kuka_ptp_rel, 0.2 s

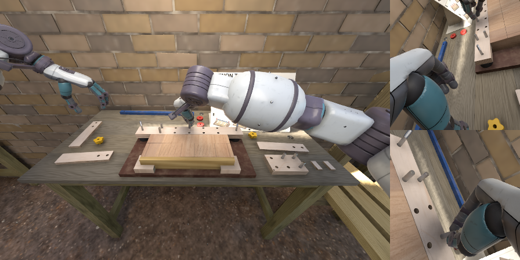R joints 121 24 -79 111 47 -79 38, 748 113 105, 30 -18 -94, 73 68 10, 0, tips 23 47 153, 25 69 154, 9 55 78. L joints 107 78 -52 90 111 -82 -42, 690 529 175, 1 0 -100, -57 82 0, 68, tips 21 -14 153, 29 -102 155, 6 -102 155. Torso joints 285. Camera 262 13 428, 79 12 -60, 15 -99 0

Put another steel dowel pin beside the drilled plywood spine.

R: PTP_REL {A1 -0.21, A2 0.02, A3 -0.11, A4 0.03, A5 -0.27, A6 0.10, A7 0.05}
L: GRIP(67.9)
